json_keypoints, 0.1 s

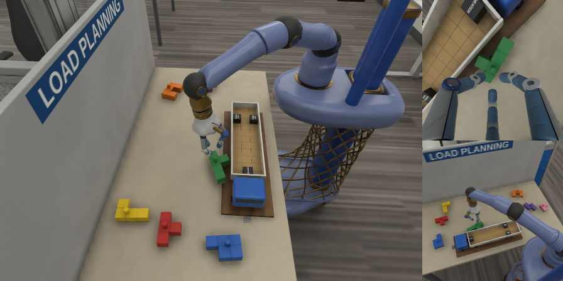R 481 413 112, -19 0 -98, 95 26 -18, 30, tips 0 -23 147, 20 11 146, -20 11 146. Base. Camera 452 1045 803, 4 -69 -72, -100 -6 1
{"arm": {"points": [503.6, 412.9, 230.1, 457.7, 406.2, 116.7, 505.2, 419.1, 107.7], "thumb": [0.0, -23.1, 146.5], "index": [19.9, 11.1, 146.4], "middle": [-20.1, 11.4, 146.3]}, "base": [0.0, 0.0, 0.000]}

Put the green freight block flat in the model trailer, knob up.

{"arm": {"points": [499.7, 413.8, 202.8, 453.6, 406.9, 89.4, 501.3, 419.9, 80.3], "thumb": [0.0, -22.7, 146.5], "index": [19.5, 11.1, 146.3], "middle": [-19.5, 11.0, 146.3]}, "base": [-0.2, 0.0, 0.000]}
